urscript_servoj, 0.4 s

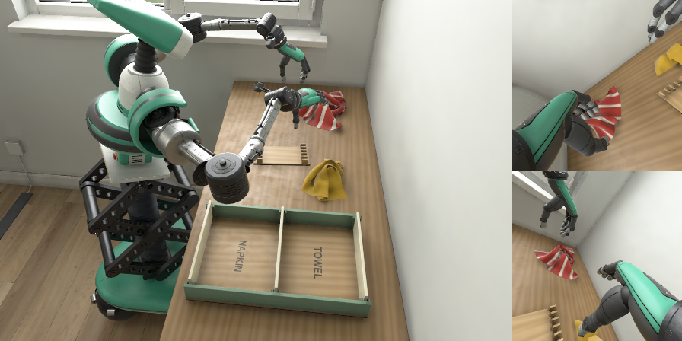R joints 118 81 -96 128 66 -43 37, 540 -205 202, 36 15 -92, 85 36 39, 96, tips 15 -12 123, 21 106 124, 4 106 125, -13 107 122, -28 104 102. L joints 107 31 -79 88 75 -71 31, 614 28 197, 0 0 -100, -88 48 0, 49, tips 15 -15 124, 21 -79 125, 4 -79 125, -13 -79 122, -27 -81 109. Torso joints 177. Base. Camera -103 -1205 975, 31 68 -66, 91 -41 0
servoj([2.0534, 1.4126, -1.6789, 2.2287, 1.1570, -0.7445, 0.6414]) # right
rq_move(0) # right
set_thumb([0.015, -0.012, 0.123]) # right
set_index([0.021, 0.106, 0.124]) # right
set_middle([0.004, 0.106, 0.125]) # right
set_ring([-0.013, 0.107, 0.122]) # right
set_little([-0.028, 0.104, 0.102]) # right
servoj([1.8649, 0.5390, -1.3846, 1.5365, 1.3156, -1.2353, 0.5337]) # left
rq_move(125) # left
set_thumb([0.015, -0.015, 0.124]) # left
set_index([0.021, -0.079, 0.125]) # left
set_middle([0.004, -0.079, 0.125]) # left
set_ring([-0.013, -0.079, 0.122]) # left
set_little([-0.027, -0.081, 0.109]) # left
set_torso([0.177])
set_base([0.000, 0.000, 0.0000])

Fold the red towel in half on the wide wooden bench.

servoj([2.0535, 1.4195, -1.6788, 2.2318, 1.1591, -0.7413, 0.6380]) # right
servoj([1.8671, 0.5366, -1.3855, 1.5387, 1.3134, -1.2379, 0.5378]) # left
set_middle([0.004, -0.078, 0.125]) # left
set_base([0.006, 0.014, 0.1286])
